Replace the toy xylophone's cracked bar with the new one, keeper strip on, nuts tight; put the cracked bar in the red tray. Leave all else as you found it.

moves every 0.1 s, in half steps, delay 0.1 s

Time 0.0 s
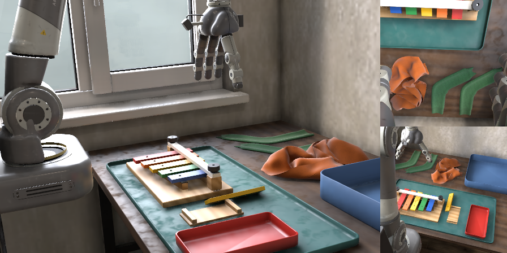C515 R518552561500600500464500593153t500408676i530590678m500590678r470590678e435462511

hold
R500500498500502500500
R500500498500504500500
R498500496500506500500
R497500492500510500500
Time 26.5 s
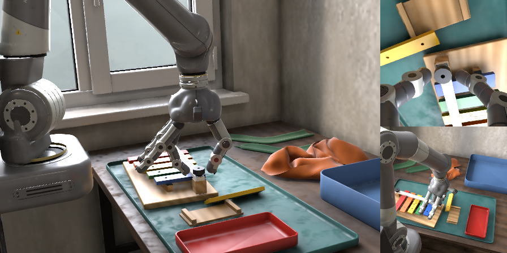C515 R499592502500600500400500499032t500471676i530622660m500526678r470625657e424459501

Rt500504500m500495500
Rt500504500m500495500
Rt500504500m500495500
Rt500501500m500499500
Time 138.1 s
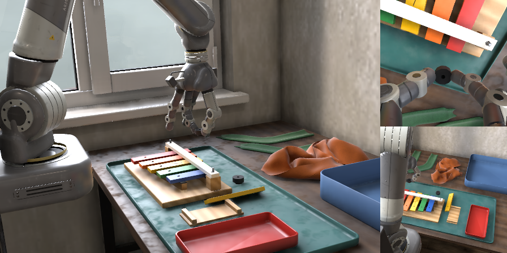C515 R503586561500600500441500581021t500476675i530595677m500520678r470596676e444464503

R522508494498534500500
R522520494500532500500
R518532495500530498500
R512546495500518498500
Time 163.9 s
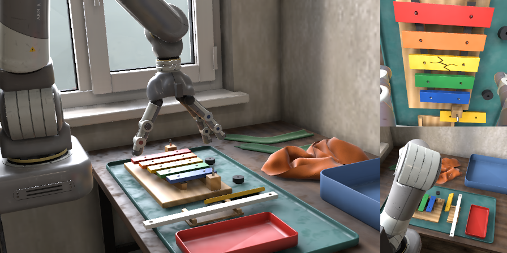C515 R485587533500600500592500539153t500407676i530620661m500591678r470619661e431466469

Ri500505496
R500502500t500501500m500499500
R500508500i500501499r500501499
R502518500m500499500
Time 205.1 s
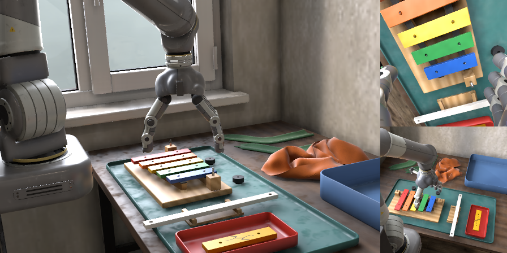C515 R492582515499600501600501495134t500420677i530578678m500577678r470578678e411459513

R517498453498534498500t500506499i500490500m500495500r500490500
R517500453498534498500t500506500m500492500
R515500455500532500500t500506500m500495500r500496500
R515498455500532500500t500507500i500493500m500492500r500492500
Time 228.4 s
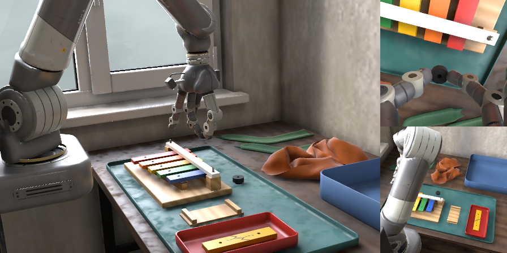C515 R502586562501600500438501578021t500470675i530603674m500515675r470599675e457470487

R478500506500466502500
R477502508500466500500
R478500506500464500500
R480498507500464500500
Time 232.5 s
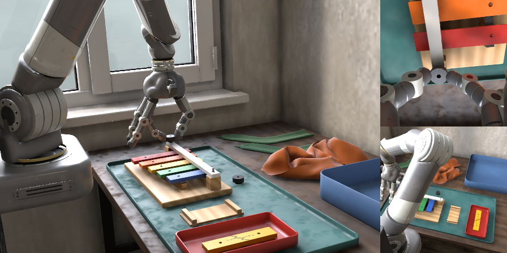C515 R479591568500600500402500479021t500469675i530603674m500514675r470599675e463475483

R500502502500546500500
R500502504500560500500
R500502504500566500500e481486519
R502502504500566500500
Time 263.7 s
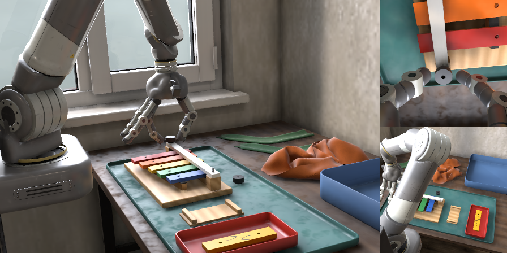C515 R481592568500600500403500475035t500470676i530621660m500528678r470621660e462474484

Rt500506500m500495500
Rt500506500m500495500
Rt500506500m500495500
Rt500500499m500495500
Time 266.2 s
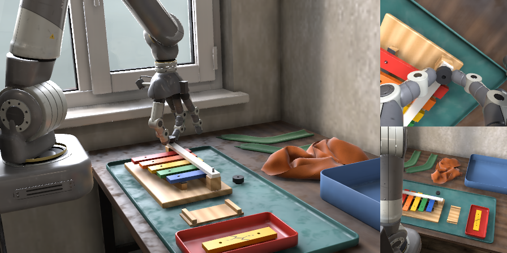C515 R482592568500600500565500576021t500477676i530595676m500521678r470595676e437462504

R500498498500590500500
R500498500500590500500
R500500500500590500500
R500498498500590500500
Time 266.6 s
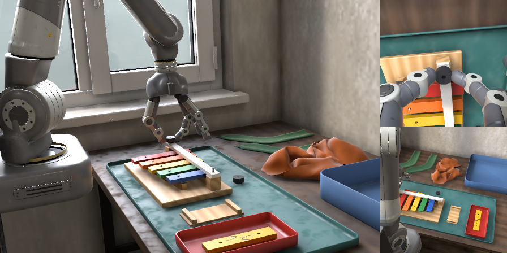C515 R481592567500600500599500517021t500477676i530595676m500521678r470595676e435461506

R500498500500590500500
R500500500500590500500
R500498498500576500500
R500498500500556500500
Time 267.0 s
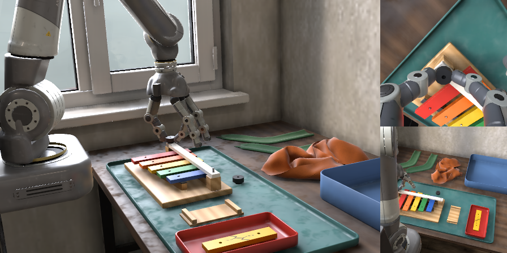C515 R481592568500600500582500443021t500477676i530595676m500521678r470595676e433461508

R500498500500530500500
R500498500500510500500
hold
hold
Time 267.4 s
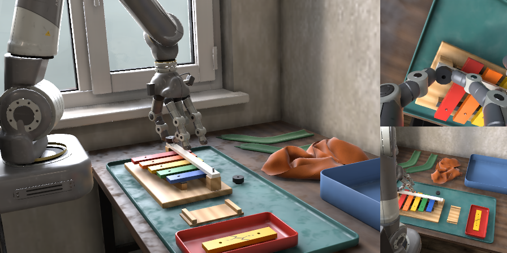C515 R481592568500600500570500428021t500477676i530595676m500521678r470595676e433461509

hold
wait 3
R500496500500520500500
R500496500500538500500
R498498500500544500500
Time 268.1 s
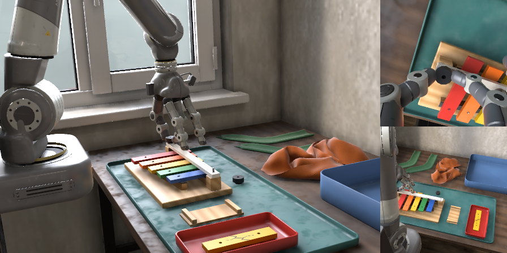C515 R481592568500600500559500419021t500477676i530595676m500521678r470595676e432461509

R498498500500546500500
R500496500500546500500
R500496500500542500500e500500496
R500498500500526500500
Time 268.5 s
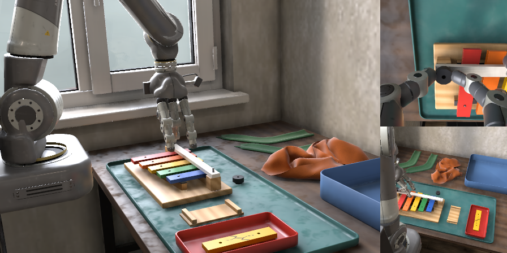C515 R481592568500600500532500405021t500477676i530595676m500521678r470595676e432461509

hold
hold
hold
R500496500502518500500
R500496500502538500500
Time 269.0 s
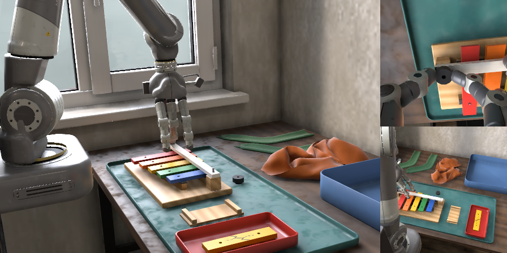C515 R481592568500600500523500403021t500477676i530595676m500521678r470595676e432461509

R500498500500546500500
R500498500500546500500
R500498500500544500500
R500496500500542500500
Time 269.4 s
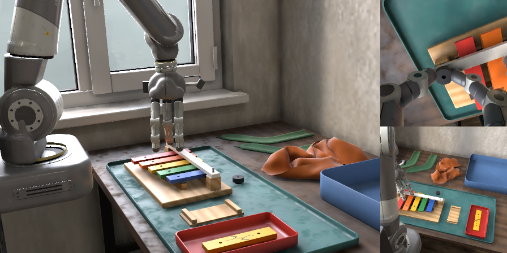C515 R481592568500600500488500401021t500477676i530595676m500521678r470595676e432461509

R500498500500526500500
hold
hold
R500496500500518500500
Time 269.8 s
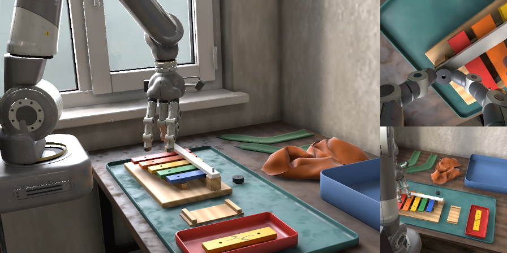C515 R481592568500600500473500404021t500477676i530595676m500521678r470595676e432461509

R500496500500538500500
R500498500500546500500
R500498500500546500500
R500496500500546500500
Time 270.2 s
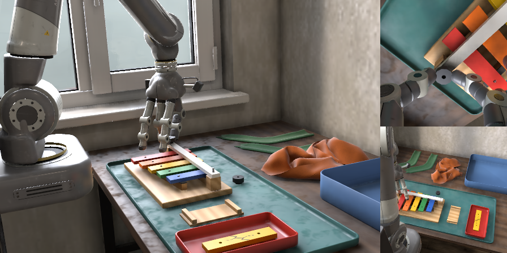C515 R481592568500600500447500415021t500477676i530595676m500521678r470595676e431461510

R498496502500542498500
R498496502500524498500
R500496502500508500500
hold
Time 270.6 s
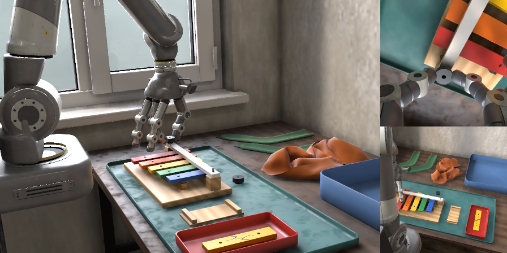C515 R481592568500600500428500430021t500477676i530595676m500521678r470595676e431461510

R500498500
hold
Rt500513495m500481492
Rt500503499m500495499
Rt500499500m500501500
Rt500498500m500502500
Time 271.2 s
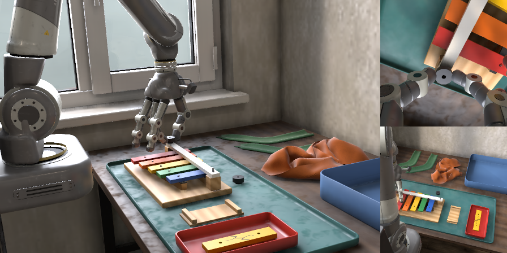C515 R481592568500600500428500430024t500476676i530595676m500523678r470595676e431461510

Rt500497500m500503500
Rt500495500i500504498m500504500r500504498
Rt500491500i500516491m500508500r500515492
Rt500493500i500519489r500520488
Ri500518488m500504500r500519488
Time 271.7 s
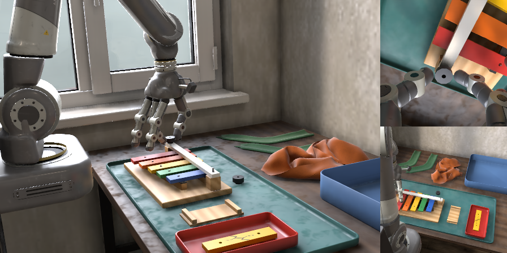C515 R481591568500600500428500430033t500471676i530600674m500527679r470600674e431461510

Ri500515489r500515489
R500500500500494500500i500511491
R500500500500472500500r500507495
R500500500500448500500i500504497r500504497
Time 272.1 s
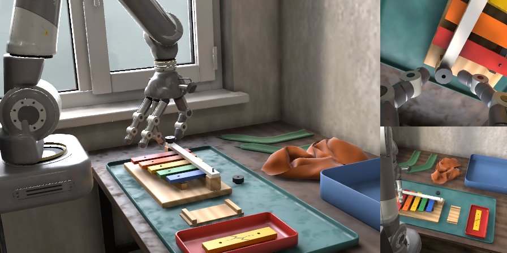C515 R481591568500600500432500427042t500466676i530622659m500531678r470621660e431461510

R500500500500426500500
R502500500500410500500
R502500498500406500500
R500498498500404500500e507500490
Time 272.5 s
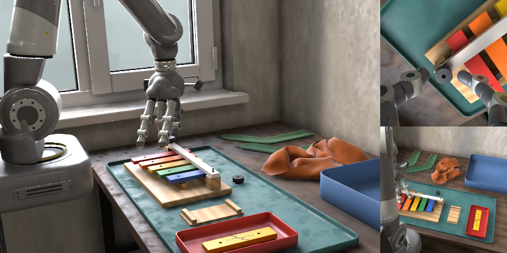C515 R481592568500600500485500401042t500466676i530625657m500531678r470624657e431461510

R498498498500404500500
R500500498500404500500
R500500502500404502500
R500498502500404502500
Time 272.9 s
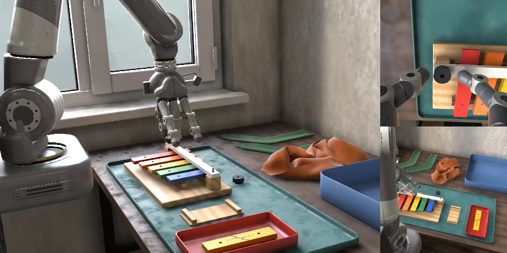C515 R481591567500600500556500417042t500466676i530625657m500531678r470624657e433461508

R502500498500404500500
R498500498500402500500
R498500500500400500500
R500500500500400500500
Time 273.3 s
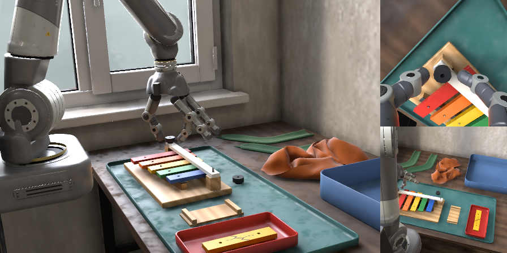C515 R481591567500600500597500478042t500466676i530625657m500531678r470624657e433461507

R502500498500400500500e513502487
R500500500500400500500
R500500500500400500500
R498500500500400500500
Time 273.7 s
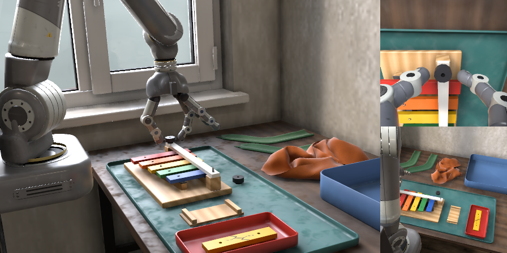C515 R482591567500600500590500544042t500466676i530625657m500531678r470624657e435461505

R500500498500404500500
R500500500500422500500
R500500500498442500500e521506487
R500500500498470500500
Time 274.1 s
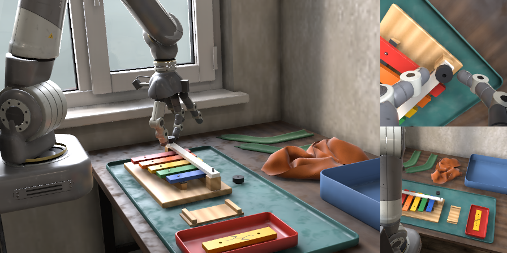C515 R481591568500600500535500594042t500466676i530625657m500531678r470624657e438462502

R502500500500492500500
hold
hold
hold
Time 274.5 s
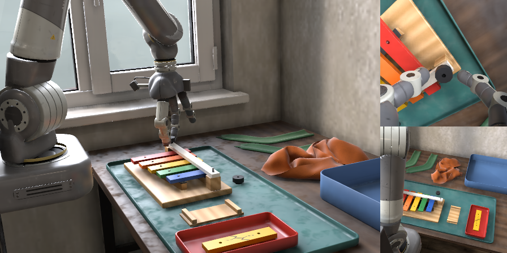C515 R482592568500600500527500596042t500466676i530625657m500531678r470624657e439462502

hold
R498502500
Rt500505500m500495500
Rt500506500m500494500
Rt500506500m500494500
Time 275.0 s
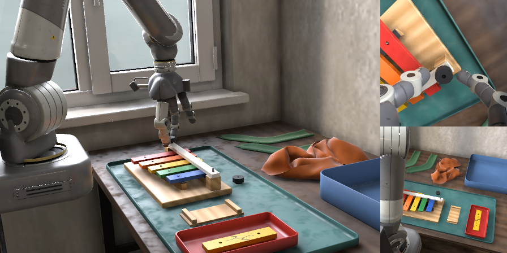C515 R481592568500600500527500596036t500469676i530625657m500528679r470624657e439462502

Rt500506500m500494500
Rt500506500m500494500
Rt500506500m500494500
Rt500506500m500499500
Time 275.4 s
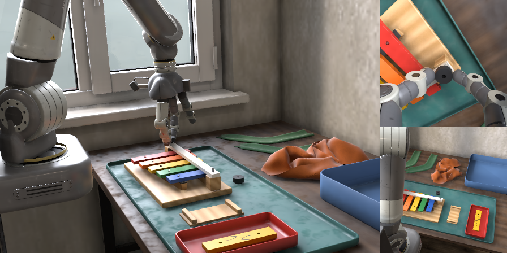C515 R481592568500600500527500596024t500476677i530625657m500523679r470624657e439462502

Rt500504498m500492497
Rt500511495i500496503m500481492r500495504
Rt500517492i500492506m500471487r500493506
Rt500519492i500492506m500470486r500493506
R500500500500508500500i500492506m500470487r500492506
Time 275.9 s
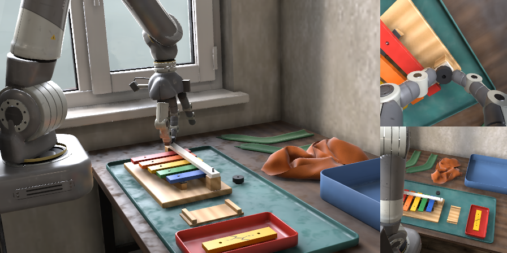C515 R481592568500600500527500596021t500477675i530618662m500521678r470619662e439462502

R500498500500516500500i500492506r500492506
R502498500500526500500i500492505r500492506
R500498500500534500500i500492505r500492505
R500498500500538500500i500492505m500471487r500492505
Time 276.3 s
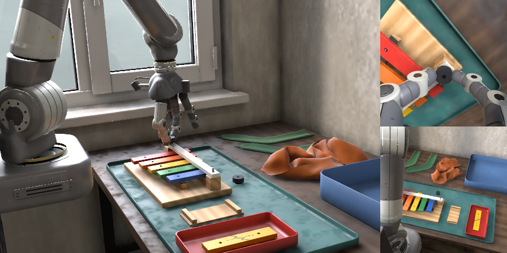C515 R481592568500600500545500589021t500477675i530608669m500521678r470609669e438462503

R500498500500538500500i500492505r500494504
R500498502500530500500i500492505r500493504
R500498502500520500500i500492504r500496502
R500498502500510500500
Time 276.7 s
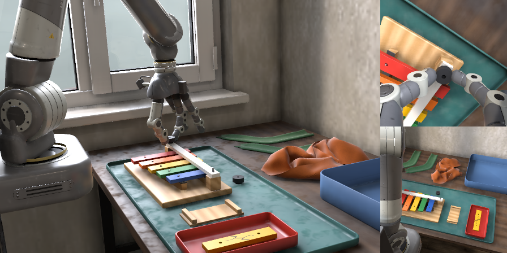C515 R481592568500600500564500577021t500477675i530599675m500521678r470601674e437462504

Rr500498501
Ri500498501r500497501
hold
R502498500500502500500
R502498500500518500500i500499500r500497501
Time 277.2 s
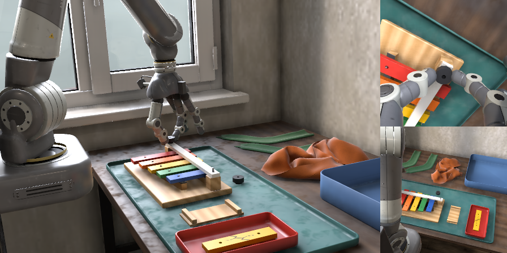C515 R481592568500600500566500575021t500477675i530595676m500521678r470597675e437462504

R502498500500536500500
R500498500500544500500
R500498500500542500500
R500498500500526500500
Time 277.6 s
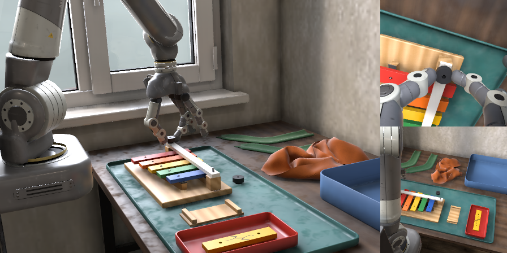C515 R481592568500600500585500552021t500477675i530594676m500521678r470595676e436461505

hold
hold
R500498500500520500500
R500498500500538500500
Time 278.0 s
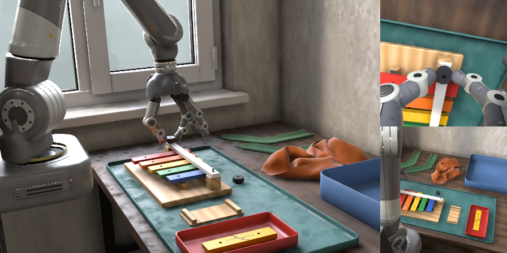C515 R481592568500600500588500547021t500477675i530594676m500521678r470595676e436461506

R500498500500544500500
R500498500500542500500
R500498500500526500500
hold
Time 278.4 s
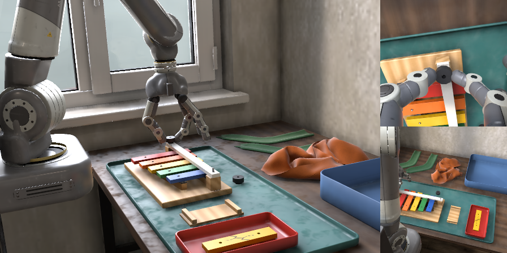C515 R481592568500600500598500518021t500477675i530594676m500521678r470595676e435461507

hold
R500498500500520500500
R500498500500540500500
R500498500500544500500
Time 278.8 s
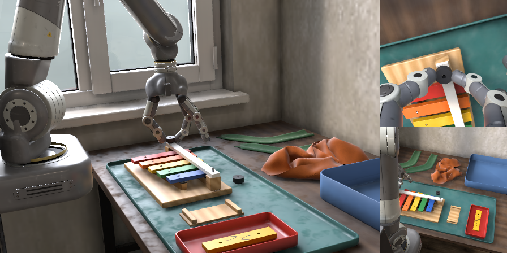C515 R481592568500600500600500501021t500477675i530594676m500521678r470595676e434461507

R500498500500542500500
R500498500500526500500
hold
hold
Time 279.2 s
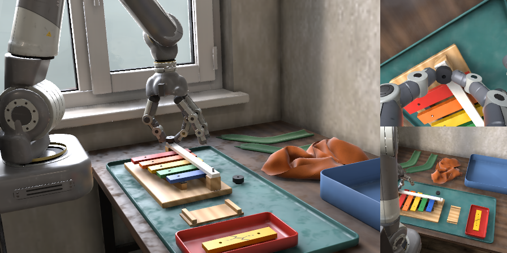C515 R481592568500600500598500481021t500477675i530594676m500521678r470595676e434461508

R500498500502518500500
R500498500502538500500
R500498500500546500500
R500498500500542500500
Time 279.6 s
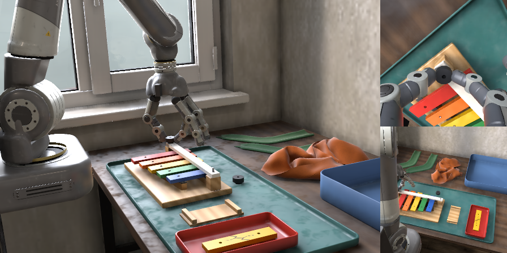C515 R481592568500600500593500463021t500477675i530594676m500521678r470595676e433461508

R500498500500526500500
hold
hold
R500498500500518500500
